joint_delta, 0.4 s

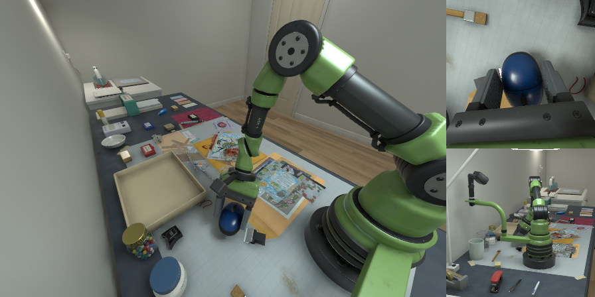R joints -21 55 118 62 41 3, 212 187 62, -26 50 -83, 89 46 0, 59. Camera 68 326 421, 63 -50 -60, -62 -79 0

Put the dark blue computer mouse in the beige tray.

R472501346448510765492
